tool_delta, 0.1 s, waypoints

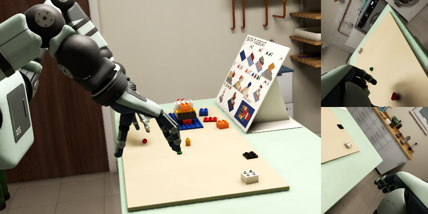R -49 276 737, 0 100 0, 97 0 23, 81, tips 13 -10 103, 18 89 104, 3 89 105, -11 90 102. L -93 427 1314, 19 98 0, -55 11 83, 32, tips 13 -10 105, 13 -72 105, 5 -36 62, -8 -33 55. Base. Camera 490, -2 27 96, 100 8 0

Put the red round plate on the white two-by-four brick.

R500500500500500501500 L501503500504496509491t500492500i500508500m500500500r500500500 B500500500
